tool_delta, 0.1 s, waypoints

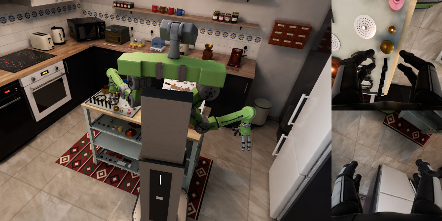R 593 985 1068, 10 100 1, -10 0 99, 126, tips 18 -74 147, 18 74 147, -18 74 147, -18 -74 147. L -387 998 1543, 0 100 0, -21 0 -98, 55, tips 18 36 146, 18 -35 147, -18 -35 147, -18 35 147. Base. Camera 1109, 3 58 82, 100 -6 0

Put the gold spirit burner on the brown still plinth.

R501499499500500499500t500500500i500500500m500500500r500500500 L502504546500500506501t500500500i500500500m500500500r500500500 B499500500
